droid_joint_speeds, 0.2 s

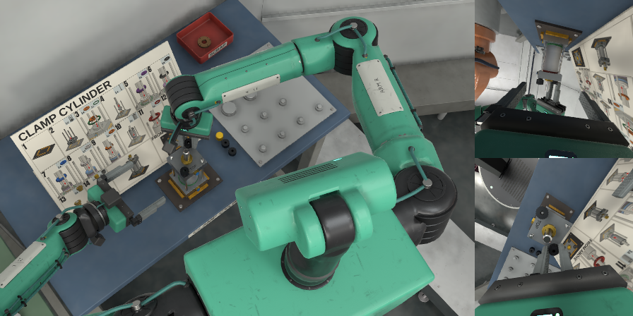R joints 78 20 -94 102 -103 84 -59, 513 -3 150, 0 0 -100, 61 79 0, 20. L joints 44 64 -84 114 -5 21 54, 464 134 138, 26 -94 -21, 96 26 0, 110. Torso joints 765. Base. Camera -90 230 1436, 36 -22 -91, -46 -89 4

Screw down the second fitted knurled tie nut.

[-0.04, 0.01, 0.07, 0.03, -0.03, 0.07, 2.10, 0.89, 0.02, 0.01, -0.01, 0.02, 0.00, -0.01, 0.02, 0.00, -0.010, 0.000, 0.000, 0.00]
